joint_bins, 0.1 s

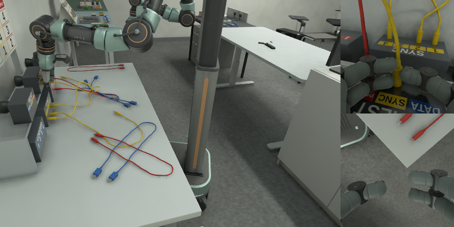R joints -14 12 124 12 -104 22, 348 -273 168, 9 1 -100, 96 -27 8, 24, tips 0 -21 130, 12 20 130, -12 20 131. L joints 11 30 85 39 -82 -69, 527 393 157, 26 -15 -96, -37 90 -24, 4, tips 0 12 130, 12 -8 131, -12 -10 132. Torso joints 887. Base. Camera -40 1199 580, 7 -84 -53, -99 -12 5

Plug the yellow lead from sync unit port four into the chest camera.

128 128 128 128 128 128 48 128 128 128 128 128 128 128 128 128 125 129 132 129 128 130 0 128 132 132 128 124 130 128 124 131 128 128 128 128
